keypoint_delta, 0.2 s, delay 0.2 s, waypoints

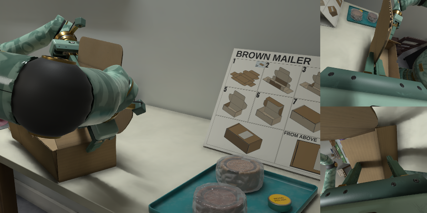R -174 310 836, -41 66 63, 40 75 -52, 70. L -226 212 1072, 45 50 -74, -80 -15 -59, 3. Base. Camera 1196, 0 28 96, 100 0 0

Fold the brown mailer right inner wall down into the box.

R495502517496519490507514475 L500501499505500502498499497 B500499500
